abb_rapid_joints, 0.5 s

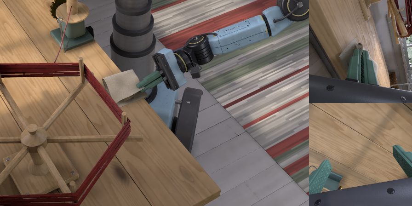R joints 97 70 -86 111 96 -99 41, 398 -361 230, 0 0 -100, 0 -100 0, 110. L joints 24 58 -79 119 -73 -27 173, 373 116 28, 73 -66 -18, -26 -51 82, 2. Torso joints 234. Camera 1360 322 1067, -66 -11 -74, -21 98 4
T_ROB_R: MoveAbsJ [96.8,70.0,-86.2,110.5,95.8,-98.7,41.0], vmax, fine, tool0;
T_ROB_R: g_MoveTo 110.0;
T_ROB_L: MoveAbsJ [24.0,57.9,-78.7,118.9,-72.8,-27.1,172.7], vmax, fine, tool0;
T_ROB_L: g_MoveTo 2.0;
Set_torso [233.7];

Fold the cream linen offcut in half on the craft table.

T_ROB_R: MoveAbsJ [96.7,70.1,-86.3,110.6,95.7,-98.5,41.0], vmax, fine, tool0;
T_ROB_L: MoveAbsJ [16.5,57.1,-68.2,122.0,-46.3,-25.6,174.2], vmax, fine, tool0;
T_ROB_L: g_MoveTo 0.0;
Set_torso [234.8];
